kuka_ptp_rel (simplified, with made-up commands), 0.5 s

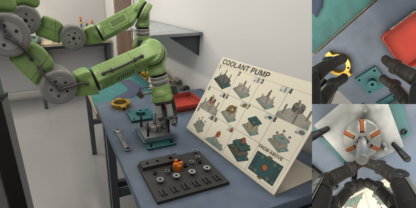R joints -20 8 14 85 132 118 86, 532 -70 63, 21 -6 -97, 31 95 0, 0, tips 18 -8 147, 18 8 147, -18 5 146, -18 -6 146. L joints 12 -15 68 61 118 151 -102, 480 286 170, 0 0 -100, 89 -46 0, 55, tips 19 35 146, 18 -36 146, -18 -35 147, -18 35 146. Torso joints 840. Base. Camera 369 -899 481, 13 92 -38, 99 -14 -1

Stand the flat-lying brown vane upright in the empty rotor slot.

R: PTP_REL {A1 -8.62, A2 -9.86, A3 -2.70, A4 11.00, A5 -6.54, A6 -19.88, A7 19.01}
R: GRIP(0.0)
L: PTP_REL {A1 -0.02, A2 0.19, A3 -0.13, A4 -0.11, A5 0.03, A6 -0.05, A7 0.06}
